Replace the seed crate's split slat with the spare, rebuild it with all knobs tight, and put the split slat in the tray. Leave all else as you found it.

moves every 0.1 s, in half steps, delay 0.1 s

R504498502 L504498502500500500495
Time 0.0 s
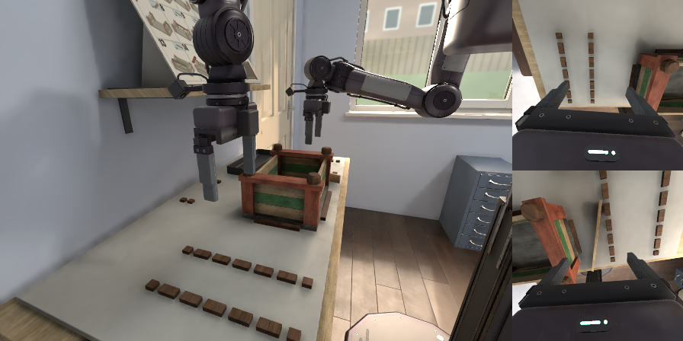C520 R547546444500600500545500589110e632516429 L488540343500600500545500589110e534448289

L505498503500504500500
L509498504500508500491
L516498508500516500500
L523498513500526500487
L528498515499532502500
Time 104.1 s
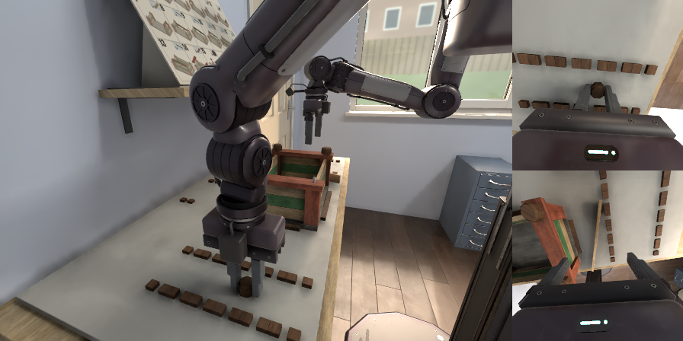C520 R547546444500600500545500589110e632516428 L494577322500600500593500462026e539460286

hold
hold
hold
L503490499
L504480500
L504464502
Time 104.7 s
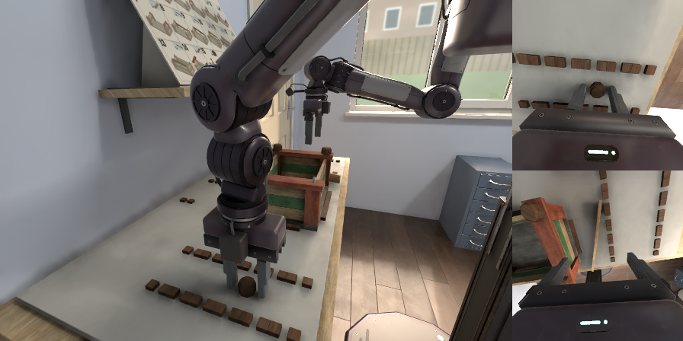C520 R547546444500600500545500589110e632516428 L494577322500600500593499462042e539460286

L504452502
L503446512499502502500
L503444528500504500500
L502442547500508500500
L502440563500512500500
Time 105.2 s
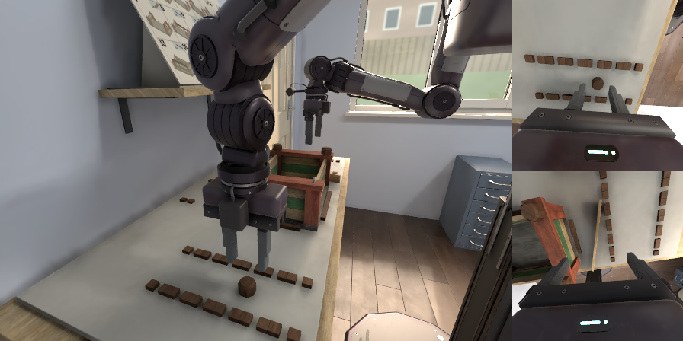C520 R547546444500600500545500589110e632516428 L495564325500600500592500461042e541455282

L501440569500512500500
L500440571500512500500
L500446571500514500500
L500454571500514500500
L502468572500514500500
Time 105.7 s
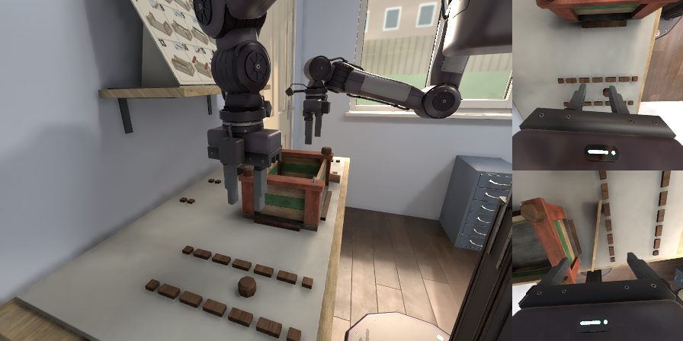C520 R547546444500600500545500589110e632516428 L494549343499600500587501450042e536454288

L503482574500514500500e465502552
L504494577500514500500e463500560
L503498579500514500500e464496565
L504500577500516500500e465494566
L506498573500516500500e470490565
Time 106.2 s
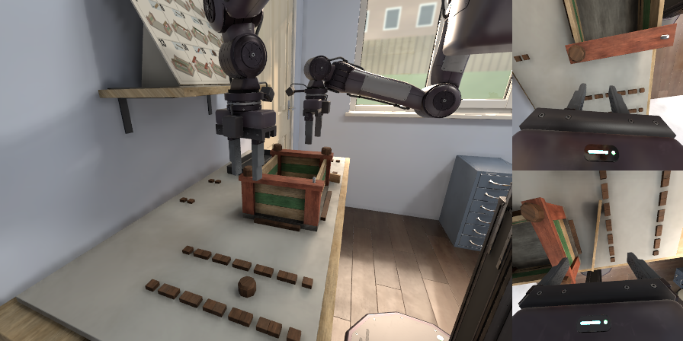C520 R547546444500600500545500589110e632516429 L494545364500600500579500439042e527454302

L506498564500514500500e477492560
L504504553500510500500
L504512535500506500500
L503514517
L503516503
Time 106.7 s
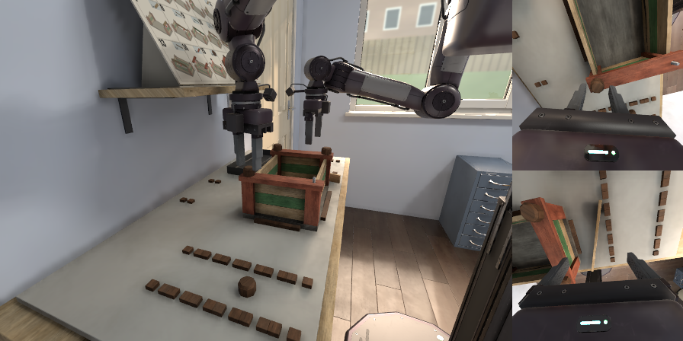C520 R547546444500600500545500589110e632516428 L495546380500600500572500430042e521453315

L503518499
L503512499
L504506502
hold
hold
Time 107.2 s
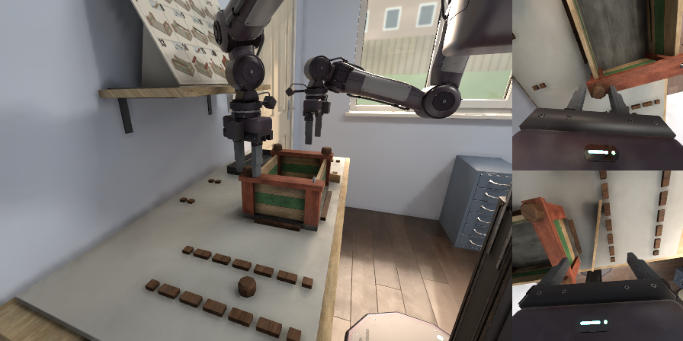C520 R547546444500600500545500589110e632516428 L495550380500600500572500430042e521455317

hold
hold
L505498498500502500496
L505498498500502500460
L504498500500500500460
L504498502500500500465
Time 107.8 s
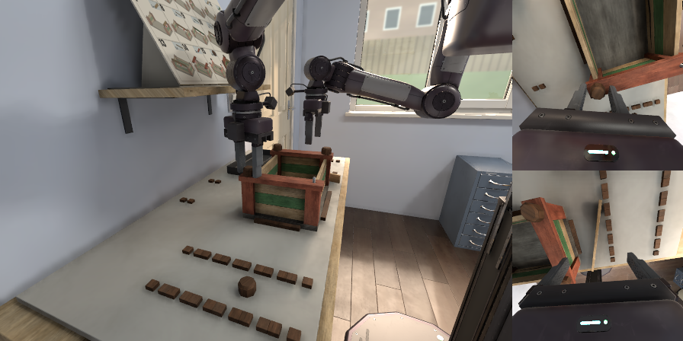C520 R547546444500600500545500589110e632516428 L495550380500600500571500430035e522455316

hold
L504498502500496500500
L504498502500478500500
L502498501500454500500
L502498501500428500500
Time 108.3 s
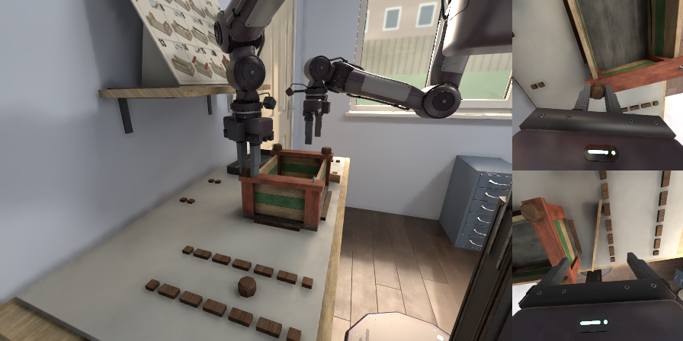C520 R547546444500600500545500589110e632516428 L495550380500600500576500435026e522455316

L504498502499408502500
L504498502499398502500
L504498500500396500500e500506504
L504498500500398500500e497494505
L504498500500398500500e497500505
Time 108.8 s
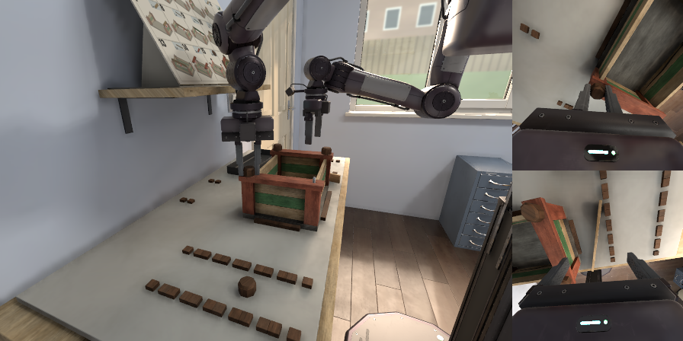C520 R547546444500600500545500589110e632516428 L495550380500600500599500514026e522459316

L504498500500396500500e497500505
L506498501500396500500e498498508
L506500501500398500500e499506506
L506500501500400500500e502514505
L506500501500418500500e502514505
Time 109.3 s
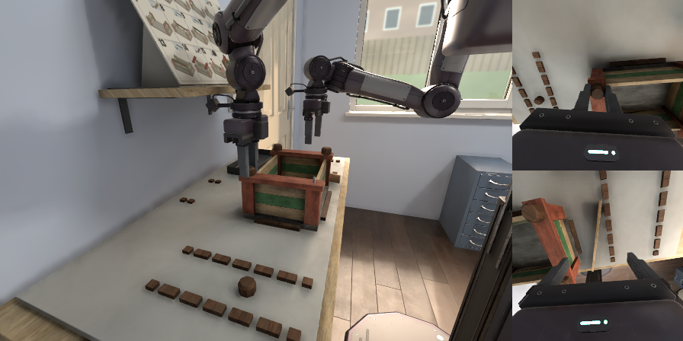C520 R546546444500600500545500589110e632516428 L494550380500600500544500590026e522458316

L508500502500442500500
L508500502500470500500
hold
hold
L504498502500500500500
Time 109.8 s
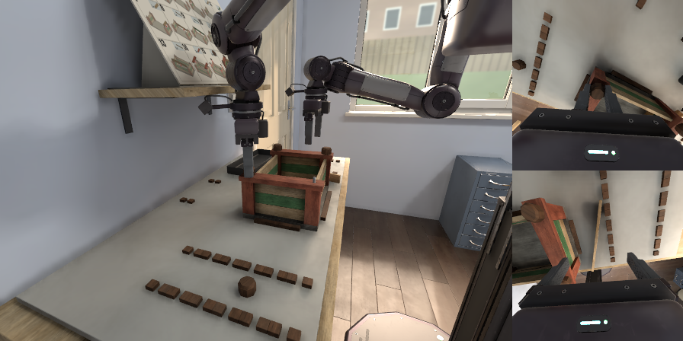C520 R546546444500600500545500589110e632516428 L494550380500600500499500600026e523460315

hold
hold
hold
L504498502500500500500
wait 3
L504498502500500500515
L504498502500500500512
hold
hold
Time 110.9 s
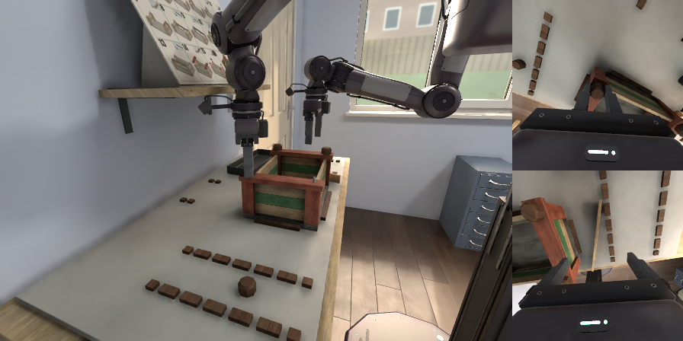C520 R547546444500600500545500589110e632516428 L494550380500600500498500600030e523460316

L503498499
L503498499500514500500
L504500500500536500500
L506500501500562500500
L505498503499586502500
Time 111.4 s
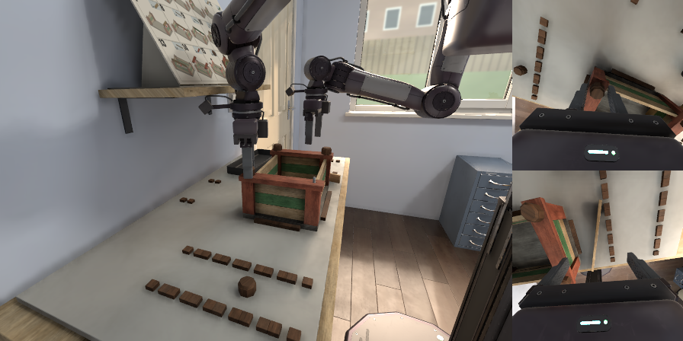C520 R547546444500600500545500589110e632516429 L494550380500600500511500599038e523460316

L504498502499598502500
L504498502500602500500e494482508
L504498502500604500500e494480508
L504498500500604500500e494484508
L504498500500602500500e496488509
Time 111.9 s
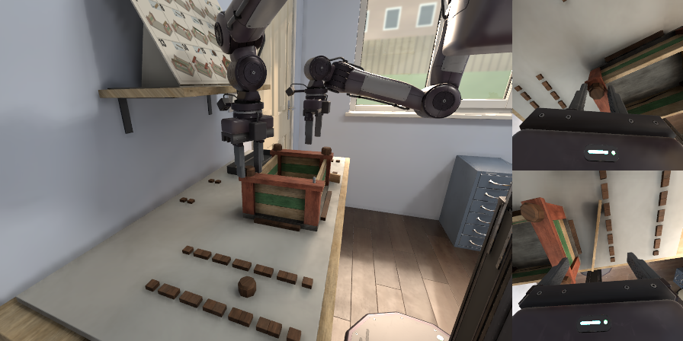C520 R547546444500600500545500589110e632516429 L495550380500600500585500552038e522456316

L503498499500602500500e496486509
L502498501500602500500e496484509
L502498501499602502500e496484509
L502498501500590500500
L504498500500568500500
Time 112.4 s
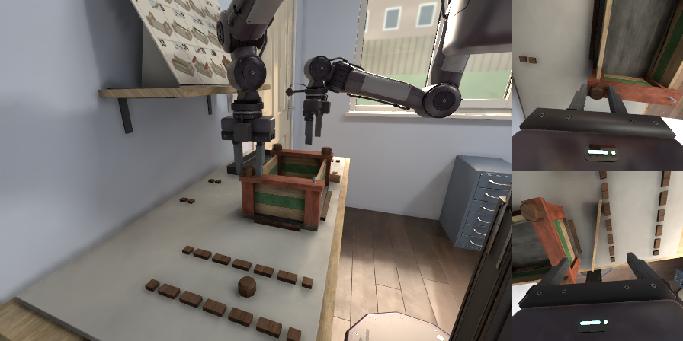C520 R547546444500600500545500589110e632516429 L495550380500600500591500458038e521452317

L504498500500540500500
L503498499500516500500
hold
hold
L504498502500500500462
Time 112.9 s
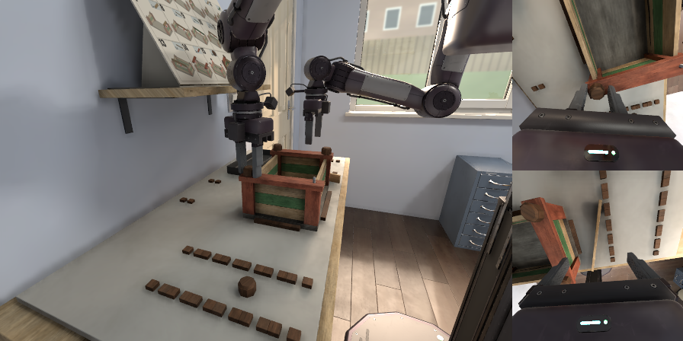C520 R547546444500600500545500589110e632516429 L495550379500600500571500430038e521450317

hold
hold
hold
hold
hold
L504498500499494502500
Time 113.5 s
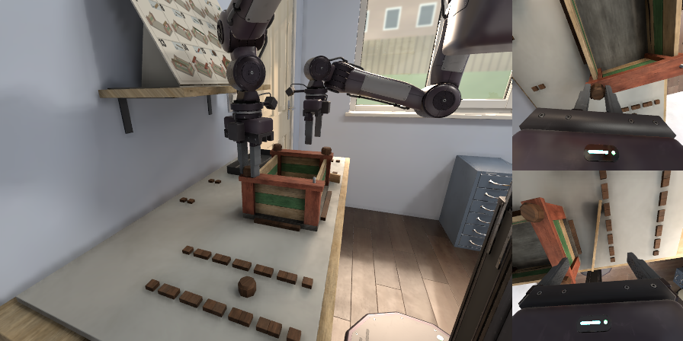C520 R547546444500600500545500589110e632516429 L495550380500600500571500430026e521450317

L503498499499476502500
L503498499500452500500
L503498499500426500500
L504498500500406500500e501512503
L504498500499398502500
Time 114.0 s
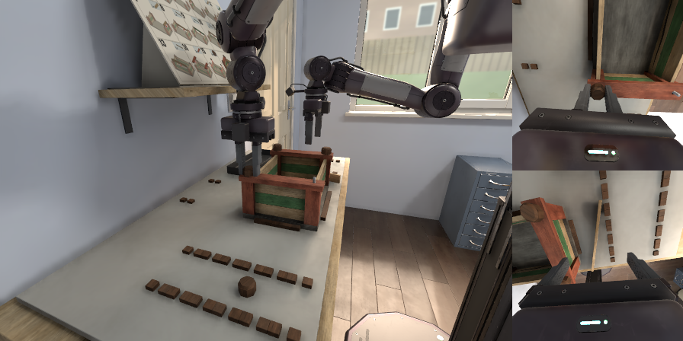C520 R547546444500600500545500589110e632516429 L495550380500600500595500467026e521452317

L504498500499398502500
L504498500500398500500
L505498498500398500500
L505498498500398500500e501512503
L507496499500396500500
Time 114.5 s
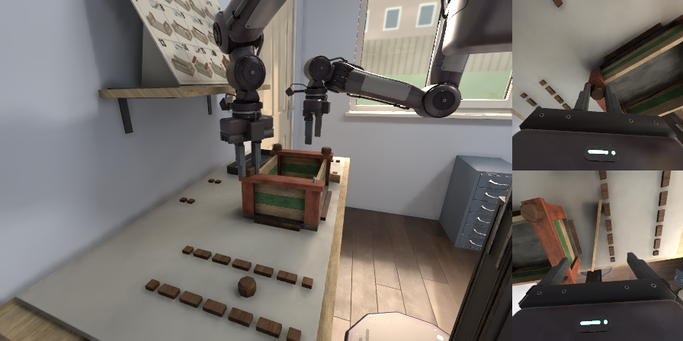C520 R547546444500600500545500589110e632516429 L494550380500600500580500560026e522457316

L507498499500396500500
L507498499500404500500
L507498499498422499500
L507498499498446499500
L508498502498472499500
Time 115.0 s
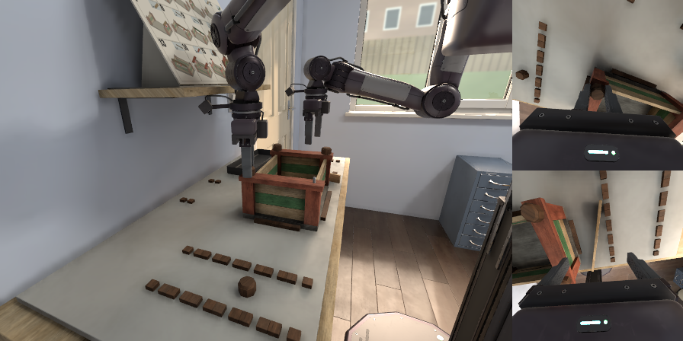C520 R546546444500600500545500589110e632516428 L493550380500600500507500600026e523460315

hold
hold
hold
L504498502500500500500
hold
hold
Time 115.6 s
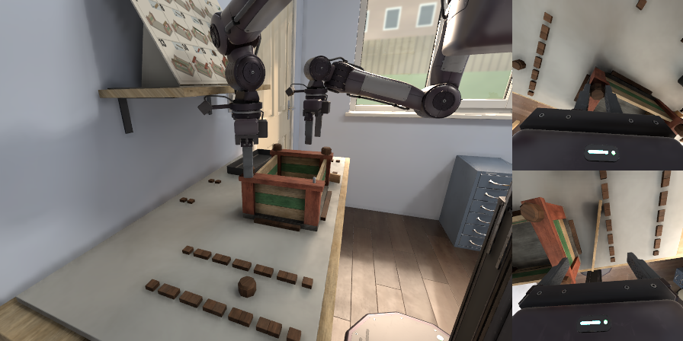C520 R547546444500600500545500589110e632516428 L493550380500600500498500600026e523461315

hold
L502498501500500500500
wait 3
L502498501500500500515
L502498501500500500512
hold
hold
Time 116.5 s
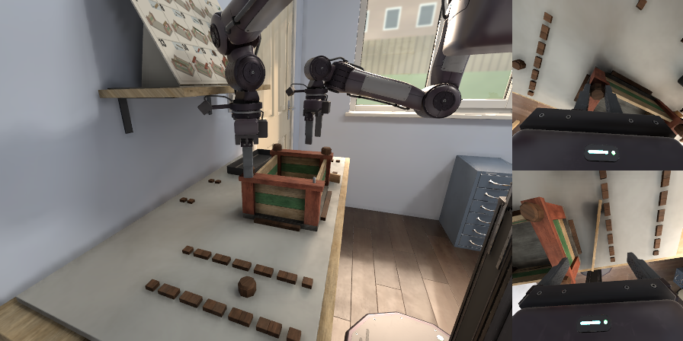C520 R547546444500600500545500589110e632516429 L493550380500600500498500600030e523461315

hold
L506498501500518500500e495490506
L511496501500540500500e492480507
L507496499499564502500e494480508
L504498500499586502500e494484508
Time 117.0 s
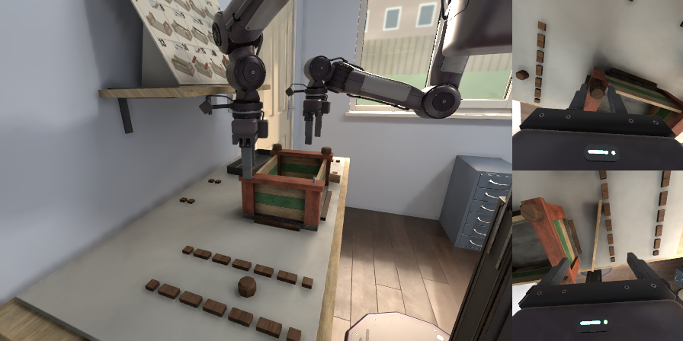C520 R547546444500600500545500589110e632516428 L494550380500600500519500598038e523459315

L504500502500600500500
L502498501500602500500
L502496501500602500500
L504498500500602500500
L504498500500602500500e495480511
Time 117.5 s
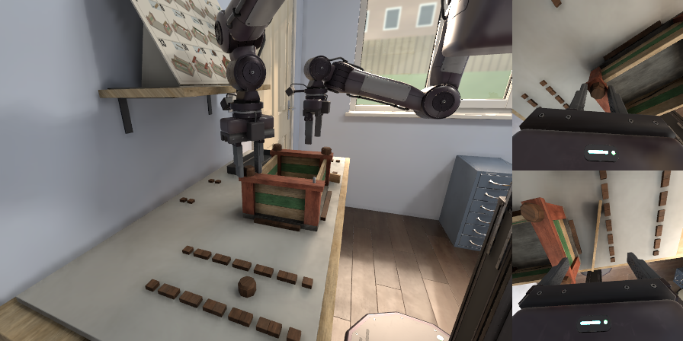C520 R547546444500600500545500589110e632517428 L495550380500600500591500542038e522455316

L502498501499602502500
L503498503499604502500
L504500500500602500500
L503498499500586500500
L503498499500564500500
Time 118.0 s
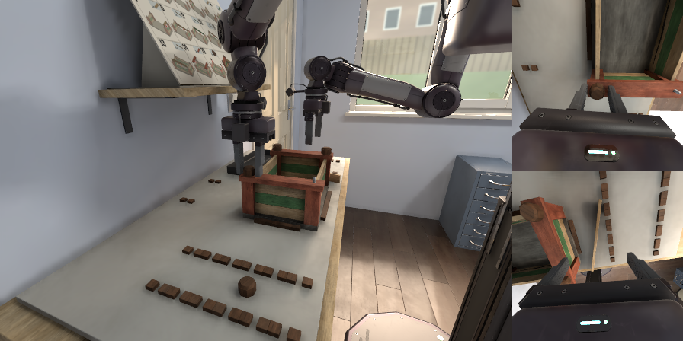C520 R547546444500600500545500589110e632516429 L495550380500600500586500449038e521450317

L504498502500538500500
L502498501500516500500
Le498494508
hold
hold
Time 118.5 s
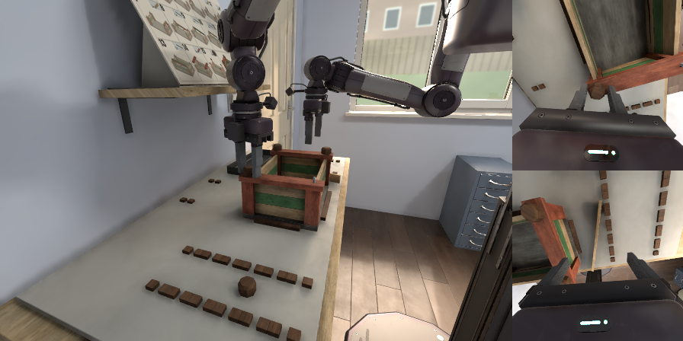C520 R547546444500600500545500589110e632515429 L495550379500600500571500429038e520449318

L504498500499498502462
hold
L504498502500500500500
hold
hold
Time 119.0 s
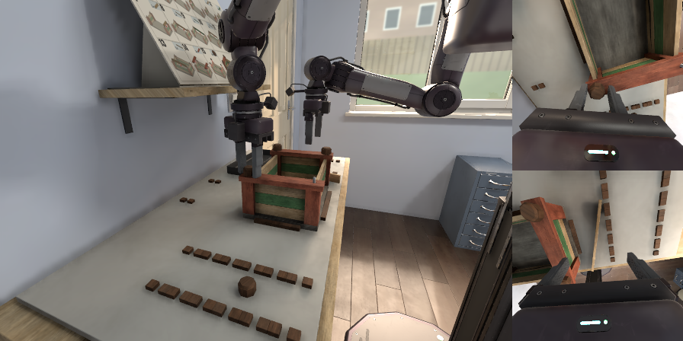C520 R547546444500600500545500589110e632515429 L495550379500600500571500430031e520448318

hold
hold
L504498500500484500500
L504498500500462500500
L504496500500436500500
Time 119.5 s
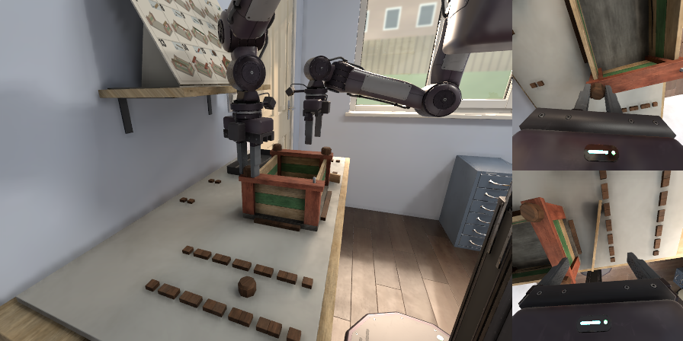C520 R547546444500600500545500589110e632515429 L495550380500600500577500437026e521449318

L504496500500412500500
L504496500500402500500
L504496500500398500500e501514503
L504496500500396500500e498508504
L504496500500396500500
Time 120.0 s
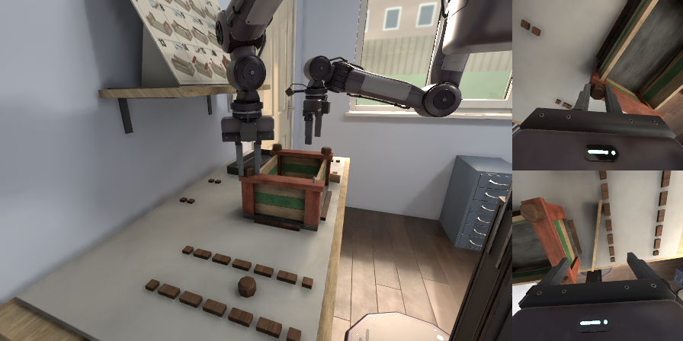C520 R547546444500600500545500589110e632515429 L495550380500600500598500518026e521453316

L504496500500398500500
L504496500500398500500
L506496501500398500500
L506496501500398500500
L506496501500414500500e501508507
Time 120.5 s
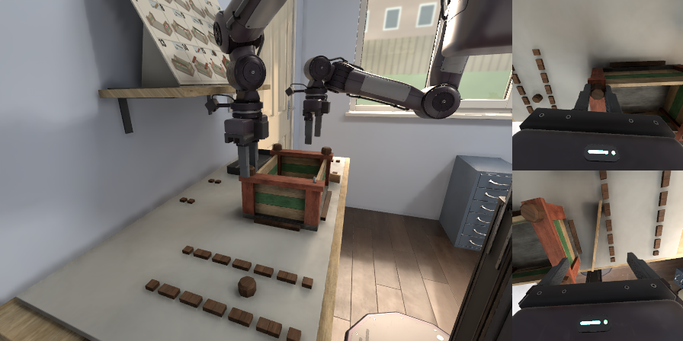C520 R546546444500600500545500589110e632517428 L494550380500600500540500592026e522457315

L506498501500434500500
L506496501500462500500
L506496501500486500500
hold
hold
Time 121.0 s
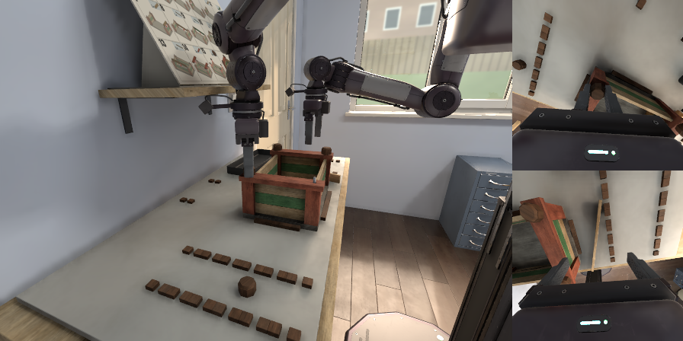C520 R547546444500600500545500589110e632516429 L494550380500600500499500600026e523459315

hold
L506498501500500500514
L506498501500500500512
hold
hold
hold
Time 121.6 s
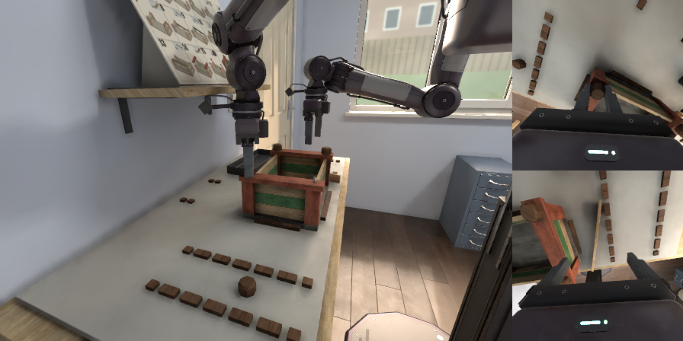C520 R547546444500600500545500589110e632516429 L494550380500600500498500600026e523459315

L504496502500502500500
L502498501500508500500
L501500503500528500500
L502500501500550500500
L504498502500576500500
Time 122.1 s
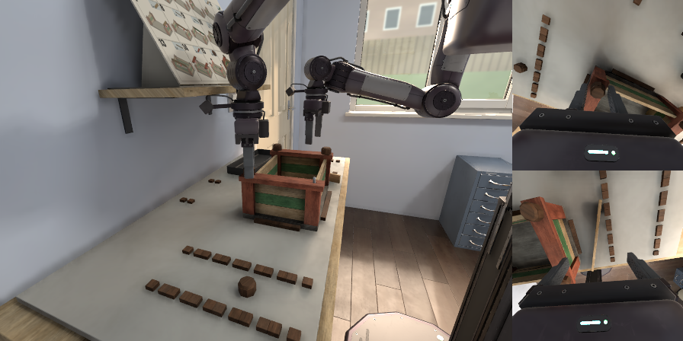C520 R547546444500600500545500589110e632516429 L494550380500600500508500600038e523459316

L504496502500594500500
L504496502500602500500e494482508
L504498502500604500500e493480510
L502498501500602500500e494482508
L502498501500602500500e497484507
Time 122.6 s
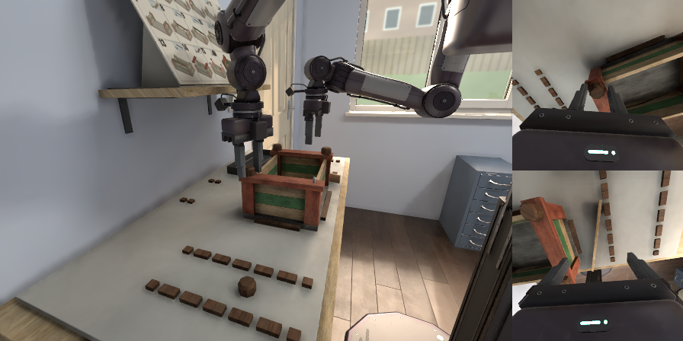C520 R547546444500600500545500589110e632516429 L495550380500600500581500558038e522455316

L502496501499602502500e497486507
L503498499499602502500e497484507
L504498500500602500500e496484509
L503498503500596500500
L504498502500578500500
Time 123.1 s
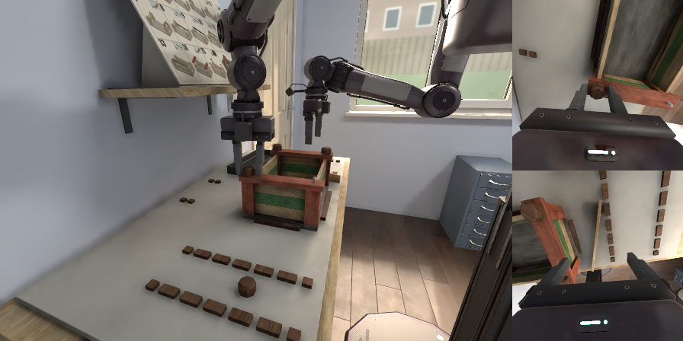C520 R547546444500600500545500589110e632516429 L495550380500600500594500466038e521450317

L502498501500552500500
L503498499500526500500
hold
hold
L504496502500500500462
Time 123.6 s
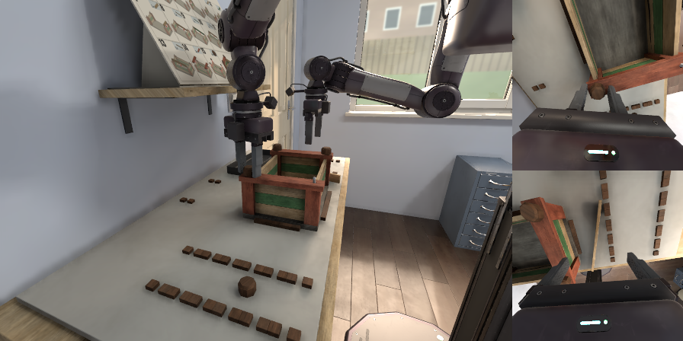C520 R547546444500600500545500589110e632516429 L495550379500600500571500430038e520448318

hold
L502498501
hold
hold
hold
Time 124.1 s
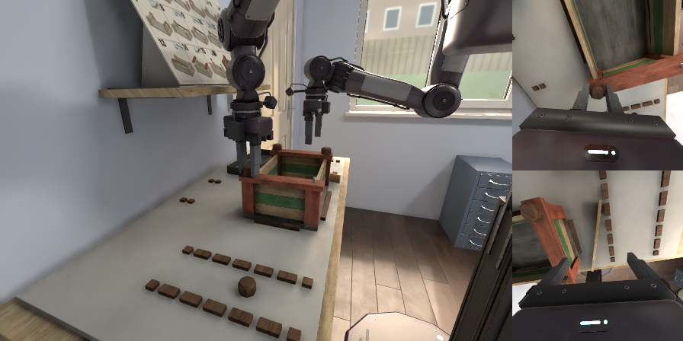C520 R547546444500600500545500589110e632516429 L495550379500600500571500430026e520448318

L504498500499498502500
L504498500499484502500
L504498500500462500500
L504498500500436500500
L504498500500412500500e502512501
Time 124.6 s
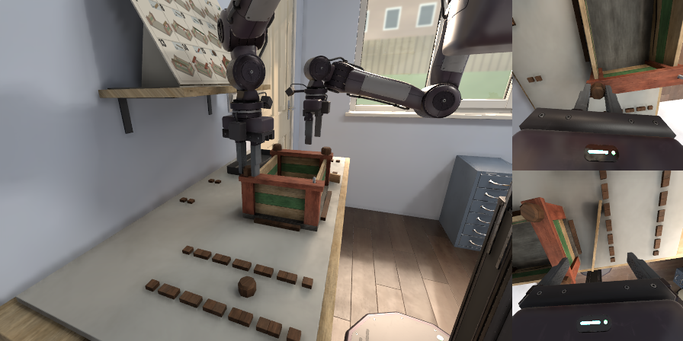C520 R547546444500600500545500589110e632516429 L495550380500600500584500446026e521449318

L504498500500400500500e502512501
L504498500500398500500e502516501
L504498500500398500500e502518501
L504498500500398500500e502518501
L504498500500398500500e502518501
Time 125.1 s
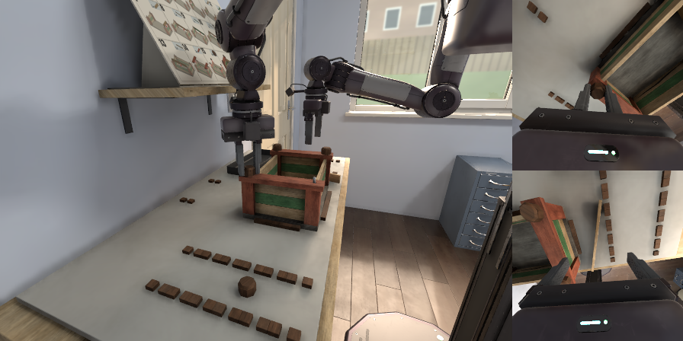C520 R547546444500600500545500589110e632516429 L495550380500600500593500536026e521453316

L504498500500396500500e504516502
L504498500500396500500e503516503
L504498500500398500500e503516503
L504498500500414500500e501514503
L504498500500434500500
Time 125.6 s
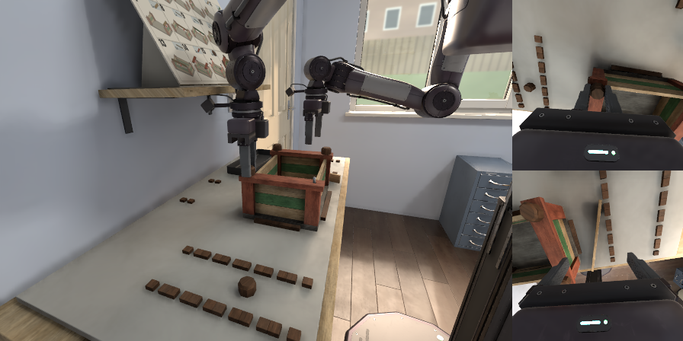C520 R547546444500600500545500589110e632516429 L494550380500600500523500597026e522457316

L506498501500462500500
L506498501500486500500
hold
hold
L506498501500502500515
L506498501500502500512
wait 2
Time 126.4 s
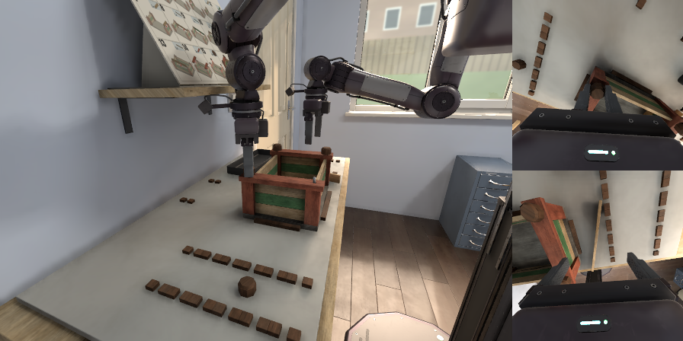C520 R547546444500600500545500589110e632516428 L494550380500600500499500600026e523459315

hold
hold
L502498501499506502500
L500498500499526502500
L501498503500550500500
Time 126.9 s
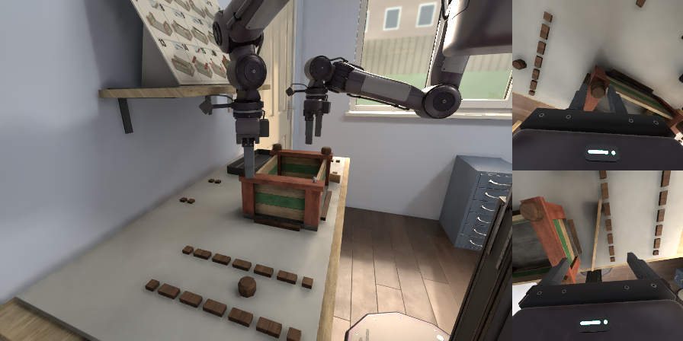C520 R547546444500600500545500589110e632516428 L494550380500600500501500600038e523459315

L503498503500576500500
L504498502500596500500
L504498500500602500500e493482510
L504498502500602500500e493478510
L502498501499602502500
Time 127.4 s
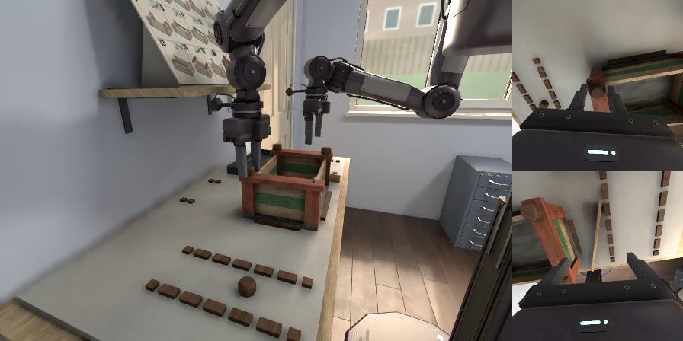C520 R547546444500600500545500589110e632516428 L495550380500600500568500573038e522456316

L502498501500602500500
L504498502500602500500
L502498501500602500500
L504498502500602500500e497480512
L504498500499596502500e495480511
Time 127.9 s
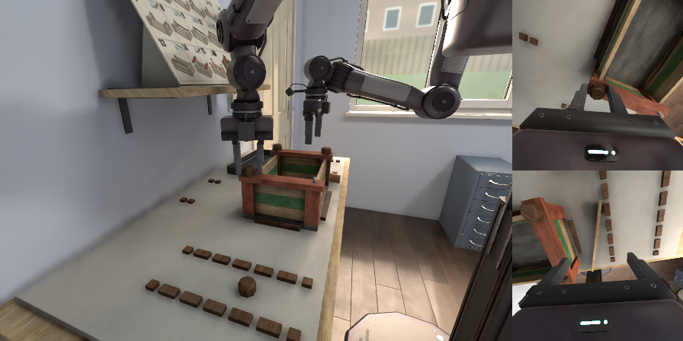C520 R547546444500600500545500589110e632517428 L495550380500600500599500484038e521452317

L504498502501578503500e496486509
L504498500500552500500
L502496501500526500500
hold
hold
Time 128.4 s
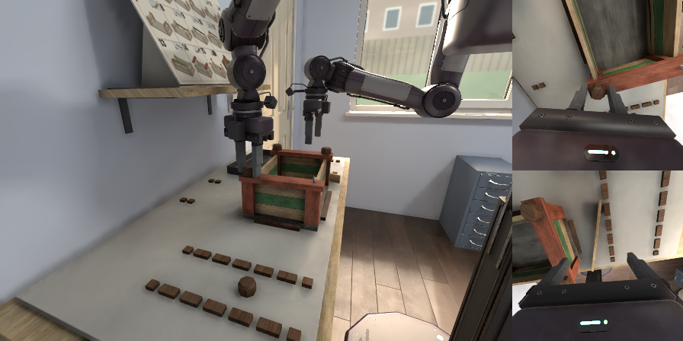C520 R547546444500600500545500589110e632516429 L495550380500600500571500430038e520448318

L504496502500498500462
hold
hold
hold
hold
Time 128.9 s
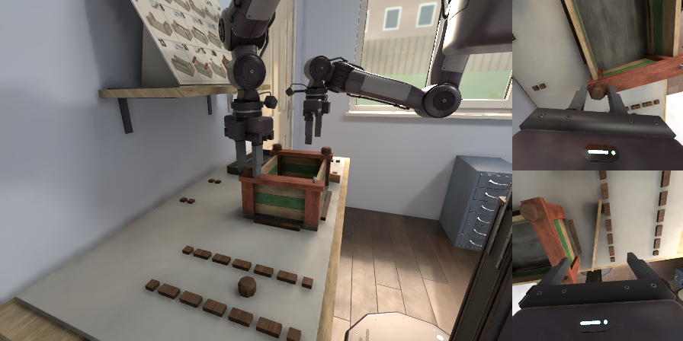C520 R547546444500600500545500589110e632516429 L495550380500600500571500430035e520448318

hold
hold
L502498501500484500500
L503498499500462500500
L503498499500436500500
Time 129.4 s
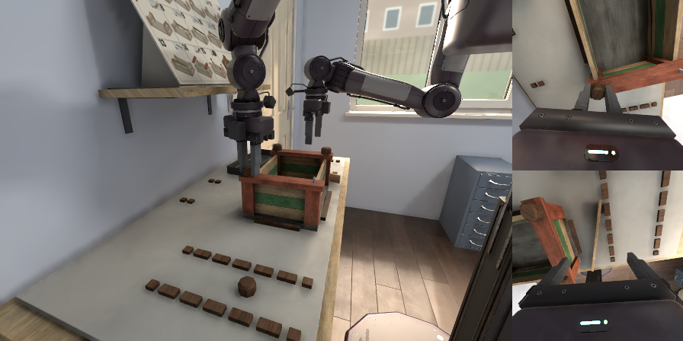C520 R547546444500600500545500589110e632516429 L495550380500600500577500437026e520449318

L503498499500414500500
L503498499500402500500
L505498498500398500500e501512503
L505498498500398500500
L505498498500398500500
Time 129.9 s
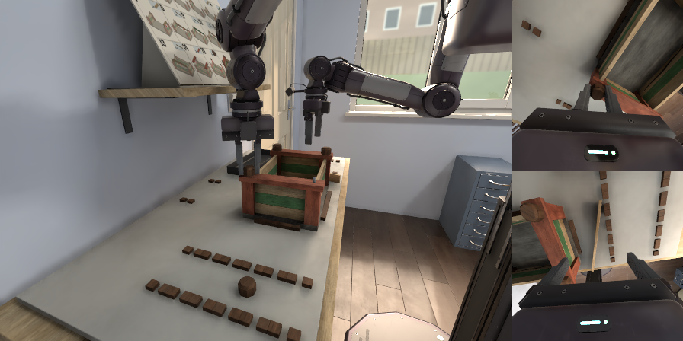C520 R546546444500600500545500589110e632516429 L495550380500600500599500517026e521452316

L507498499500396500500
L507498499500396500500
L506498501498398499500e499512506
L508498502498398499500e498510508
L511498501500414500500
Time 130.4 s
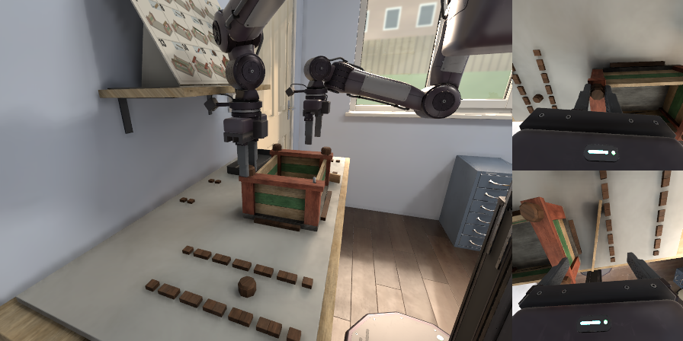C520 R547546444500600500545500589110e632516428 L494550380500600500540500592026e522457316

L510498502500436500500
L510500502498462499500
hold
L510498502500498500500
hold
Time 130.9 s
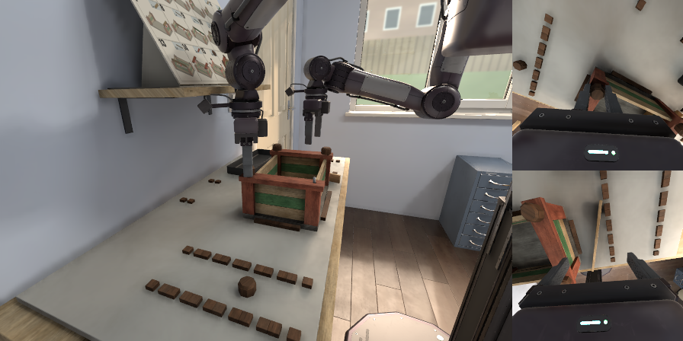C520 R546546444500600500545500589110e632517428 L493550380500600500499500600026e523459315

L504498500500500500500
hold
hold
hold
hold
L503498499500500500500
